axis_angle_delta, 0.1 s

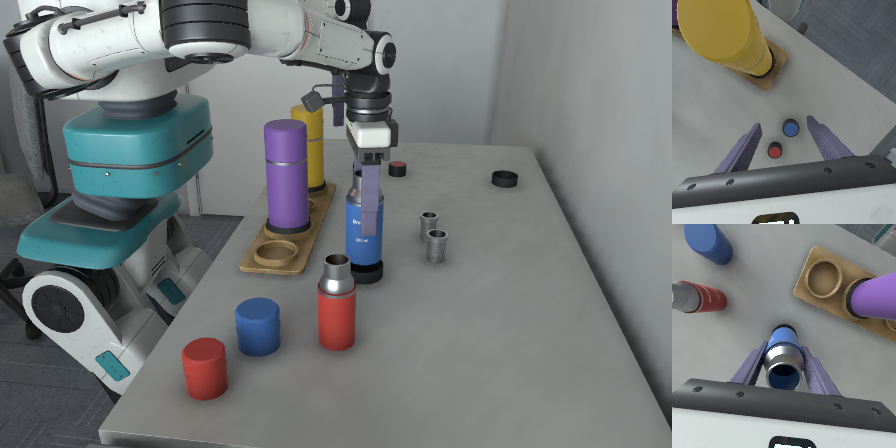R 460 -116 105, 0 0 -100, -27 96 0, 60. L 372 334 127, -2 0 -100, -66 75 1, 84. Base. Camera 552 -970 501, -15 89 -43, 99 16 0

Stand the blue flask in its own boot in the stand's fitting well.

right position: 0.0 0.0 0.0; rotation: -0.17 -0.48 0.86 0.3; gripper: 4.9
left position: 1.5 2.6 -4.1; rotation: 0.02 -0.31 0.95 2.7
base: 0.0 0.0 0.0
